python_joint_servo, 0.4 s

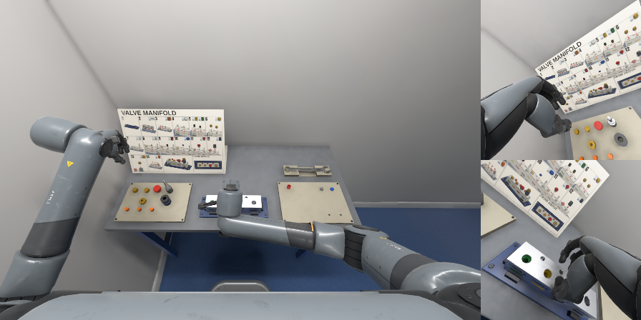R joints 28 21 -75 97 -5 -78 85, 456 49 80, 0 0 -100, 100 0 0, 16, tips 18 24 107, 26 69 109, 6 44 75, -13 40 66. L joints 0 39 6 122 27 -85 28, 516 404 287, 0 -1 -100, -97 -25 0, 31, tips 17 -23 124, 26 -71 125, 6 -70 125, -13 -40 67. Torso joints 868. Base. Head 0 52. Camera 125 1 752, 62 0 -78, 0 -100 0
right.servo_j([0.481, 0.367, -1.309, 1.697, -0.095, -1.353, 1.477])
right.gripper.move(0.016)
right.move_thumb(0.018, 0.024, 0.107)
right.move_index(0.026, 0.069, 0.109)
right.move_middle(0.006, 0.044, 0.075)
right.move_ring(-0.013, 0.040, 0.066)
left.servo_j([-0.007, 0.683, 0.107, 2.132, 0.465, -1.485, 0.493])
left.gripper.move(0.031)
left.move_thumb(0.017, -0.023, 0.124)
left.move_index(0.026, -0.071, 0.125)
left.move_middle(0.006, -0.070, 0.125)
left.move_ring(-0.013, -0.040, 0.067)
torso.move(0.868)
base.move(0.000, 0.000, 0.000)
head.move(0.000, 0.900)

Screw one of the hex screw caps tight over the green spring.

right.servo_j([0.437, 0.627, -1.226, 1.848, -0.028, -1.241, 1.415])
right.move_middle(0.006, 0.044, 0.074)
left.servo_j([-0.038, 0.594, 0.017, 1.894, 0.257, -1.262, 0.599])
left.move_thumb(0.017, -0.022, 0.124)
left.move_index(0.025, -0.070, 0.125)
left.move_ring(-0.013, -0.041, 0.067)
head.move(0.002, 0.900)
